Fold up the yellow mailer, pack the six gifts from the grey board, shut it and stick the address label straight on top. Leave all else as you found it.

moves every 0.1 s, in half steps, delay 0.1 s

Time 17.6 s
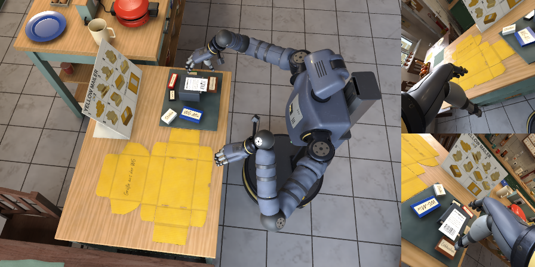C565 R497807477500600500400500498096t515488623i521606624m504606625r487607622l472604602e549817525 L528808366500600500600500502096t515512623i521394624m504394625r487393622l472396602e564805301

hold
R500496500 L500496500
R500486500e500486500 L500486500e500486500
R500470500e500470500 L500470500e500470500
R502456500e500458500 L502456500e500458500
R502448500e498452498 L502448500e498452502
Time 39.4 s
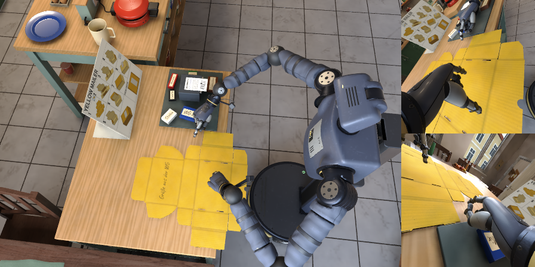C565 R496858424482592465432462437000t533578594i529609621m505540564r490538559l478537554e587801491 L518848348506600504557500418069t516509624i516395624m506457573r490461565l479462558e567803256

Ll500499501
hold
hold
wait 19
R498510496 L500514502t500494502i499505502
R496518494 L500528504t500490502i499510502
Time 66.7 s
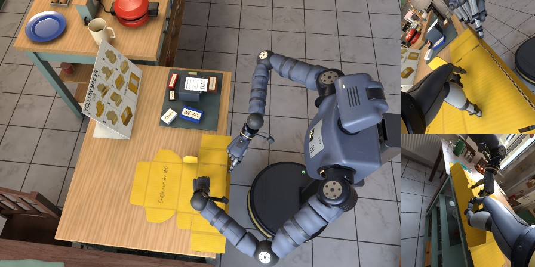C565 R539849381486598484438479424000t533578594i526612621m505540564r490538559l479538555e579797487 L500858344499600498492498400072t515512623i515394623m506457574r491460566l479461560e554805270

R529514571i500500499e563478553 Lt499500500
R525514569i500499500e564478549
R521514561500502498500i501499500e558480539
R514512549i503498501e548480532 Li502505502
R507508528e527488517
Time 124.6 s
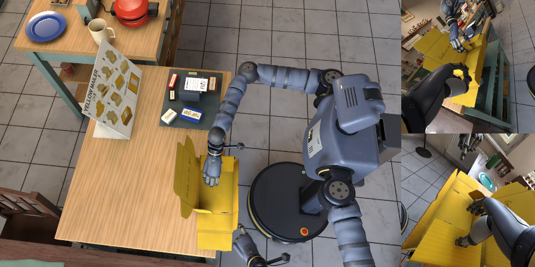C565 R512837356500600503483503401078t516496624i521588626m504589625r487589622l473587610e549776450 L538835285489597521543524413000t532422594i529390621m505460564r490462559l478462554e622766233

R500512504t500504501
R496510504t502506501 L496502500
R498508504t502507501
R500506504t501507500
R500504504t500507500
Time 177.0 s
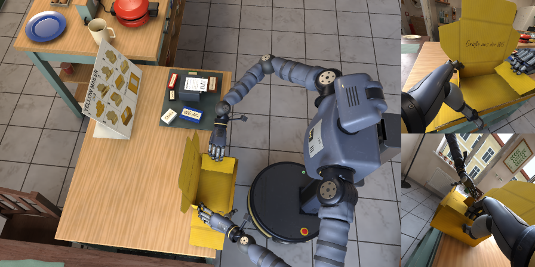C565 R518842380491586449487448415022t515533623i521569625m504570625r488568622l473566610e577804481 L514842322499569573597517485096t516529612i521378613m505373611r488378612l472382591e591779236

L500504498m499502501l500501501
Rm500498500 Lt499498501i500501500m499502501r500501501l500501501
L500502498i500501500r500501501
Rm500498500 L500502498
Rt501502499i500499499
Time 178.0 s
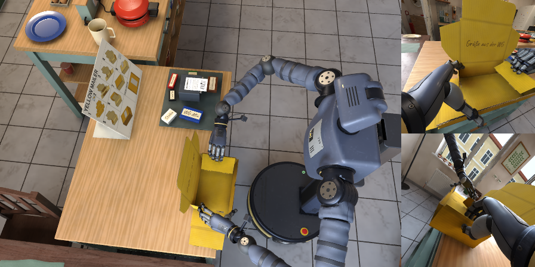C565 R518842380490584446486445418022t516531623i522569624m504568625r488568622l473567610e579806481 L514842321500569572598516485096t517527614i521380614m505374612r488380614l472384593e592778236

R500494504488504503500i499499500m500500499 L496504502
Rt500502499i499498500 L494506504500502500500
Rt500502499 L492506502500504498500
L492508502502504498500
hold
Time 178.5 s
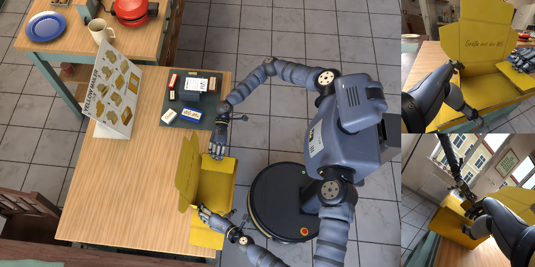C565 R518841380488581442485441421021t516532623i521567624m504568624r488569622l473567610e581809481 L513842321501569572597516483096t517527614i521380614m506374612r488380614l472384593e590779236

Rt500503499
hold
hold
Rt500502500 L500504502502502500500
Ri500499501 L500500502502502502500
L500498500504502504500t498498501
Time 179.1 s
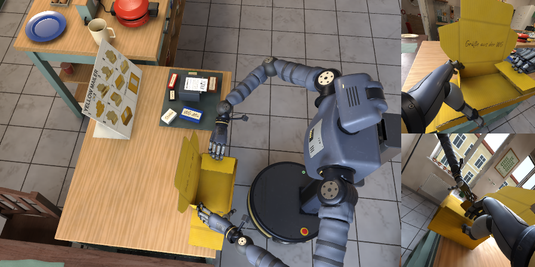C565 R518841380488581442485441421021t516532623i521568624m504568624r488569622l473567610e581809481 L513842321502568573597516482096t517527614i521380614m505374612r488380614l472384593e591780236

L500496498506502504500e514520499
Rt499502500i501498500 L502494498510504504500m500501501
L504494496514504501500t499498501i500501501m500501501
R500502500t499501500i500498499 L504496494518502499500t499498502
L506500492518502495500t500497502i500502501m500501500
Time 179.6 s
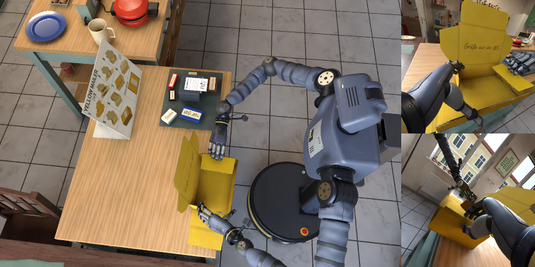C565 R518841380488580442485441421020t516533623i522567626m504568624r488569622l473567610e581809481 L513840321502563577596520481096t515526615i521380614m504376613r488380614l472384593e594784236

L506502490516504491500t500496502i500502501m500502501r500501501l500501501
Ri500498499 L502504492514504489500t500495502i500503502m500503502r500502501l500502502
L502506496508502490500t500494502i500504502m500503502r500502502l500502502e504516504
L502506498502500492500t500502500i501502503m500505505r500507505l500506505
Rt500500499 L502506496498500494500t500495504i501507506m500510508r500511507l500510507
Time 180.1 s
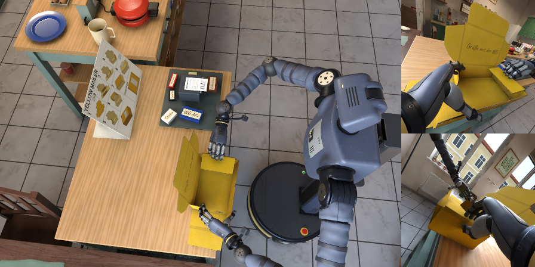C565 R518841380488581442485441421020t515533623i522567625m504569624r488569622l473567610e581809481 L515841319508552585597515481096t515519618i521384616m504379615r488382615l472385595e597790237

L502506498498500496500t500494504i500508506m499511508r500509505l500511507
L502508498500500496500t500492504i500512506m498514507r500507502l500506504e502508502
L502508500500500496500t500499501m498514504r500507501l500505503e504508502
L502508500t500497501i500501500m498504501r500503500l500501501e504504500
Ri499498500 L502506500498500496500t499484504i500504501m498501500e502502500
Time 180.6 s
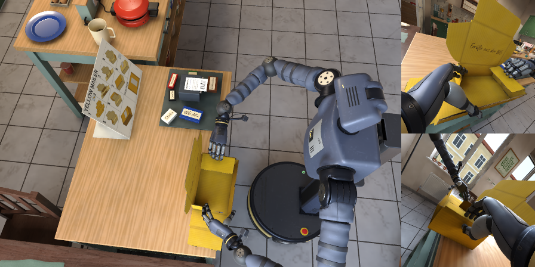C565 R518841380488581442485441421021t515532623i522567624m504569624r488569622l473567610e581809481 L515841319510553584597512481096t516515622i521396624m506393625r488395621l472397603e598791237

L504504500t500471505i499510503m498502500e504504500
L502504500500498496500t500466503i499514503m498506500
Rt501501501i500499500 Lt500474501i500511502
L500502500500500498500t501477498i500514501m499512501r500508500l501505503
Lt499510498i501504499m499516501r500519500l501515506
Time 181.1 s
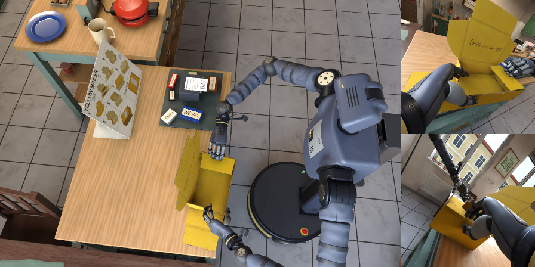C565 R518841380488580442485441421021t516532623i521567625m504569624r488569622l473567610e581809481 L516842319511553584598510482063t516482627i520409627m505400625r488396621l471398603e598792237

L500500500t499527497i500494498m499504501r500508500l501506503
Lt499529498i500490498m500497500
Lt500514499r500495500l500496499
Rt500500499i501498499 L500494500i500496500m500496500r500496500l500497499
L502476500i500498500m500498500r500498500e504486496
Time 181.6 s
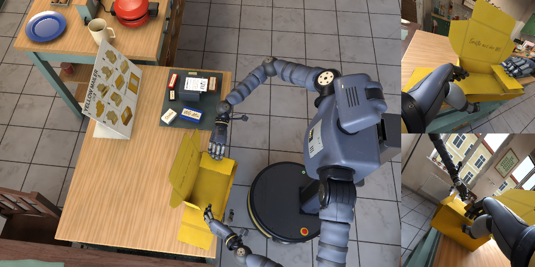C565 R518841380488580442485441421020t516533624i521567625m504569624r488569622l473567610e581809481 L516842319511553584598510481082t515503624i521407626m504406626r488406621l472405607e598791237

L500460500498500500500t500502500i500496500m500496500r500496500l500496498e504476494
Rt499500500m500500501 L494452500492502498500r500497500e494464492
L486454499486506497500t500504500i500495500m500495500r500495500l500496498e484464495
L476468499476510493500e472480501
L468482496470510491500t500504499i500496499m500495499r500495500l500497498e466500508
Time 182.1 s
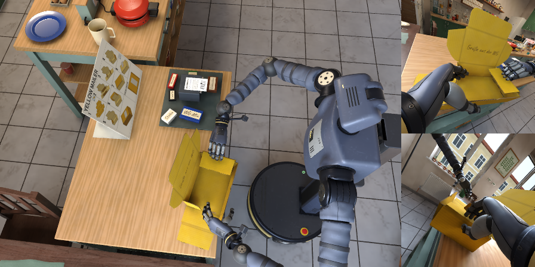C565 R518841380488580442485441421021t516532623i522567624m504569625r488569622l473567610e581809481 L514832318514559580597506478092t515506624i521399626m504400626r488399622l472400604e595784236

L464492494466508492500e461518514
Ri499498500 L466496496464510492500t500505499i500496499m500495500r500496500l500497498e457524518
Rm500500499 L466496496464510492500r500497500
L470494497470508493500
L482496499482504497500
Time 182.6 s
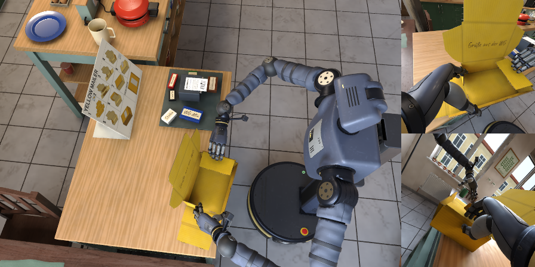C565 R518841380488580442485441421021t515532623i521567625m504569625r488569622l473567610e581809481 L505831316526579556595490469096t515512623i521395624m504394625r488393622l472396602e583789241

hold
hold
L502500500500500500500
Ll500502501
Li501500500r500504501
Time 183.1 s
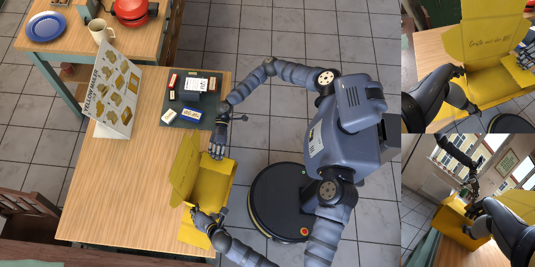C565 R518841380488580442485441421021t515532623i521567625m504569624r488569622l473567610e581809481 L504831316528581551594488469096t515513623i521394624m504393625r488393622l472396602e582790242

Lm501500500r500524499l500510505
Li502500500m502500500r501558481l504542502
Li502500500r502558455l507561479
Lr503535450l505548455
Lr501509469l502519459
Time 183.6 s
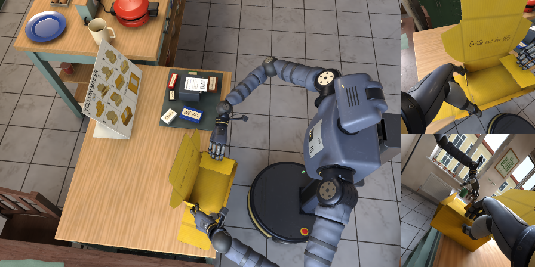C565 R518841380488580442485441421021t515532623i521567625m504569624r488569622l473567610e581809481 L504831316528581551594488469096t515513623i523395624m506393625r490459580l478460582e582790242

Ll500501480
Ri501498499 Lr500500495l501500495
L500506500r500500498l501500498
Ri500498500 L498520500r500500498l501500498
L498534500r500500498
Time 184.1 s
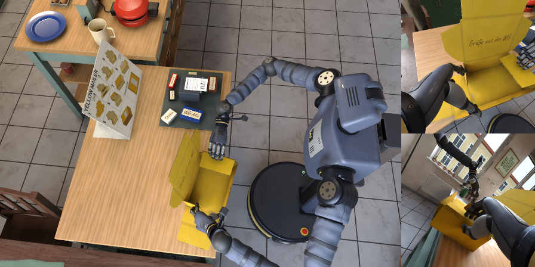C565 R518841380488580442485441421021t515532623i522567624m504569624r488569622l473567610e581809481 L504832316528581551594488469096t515513623i524395624m506393625r490460568l479462561e582790242

L498536502
L500532502l500499499
L502524500
L506516498498500498500
L508514498498500496500i499499500
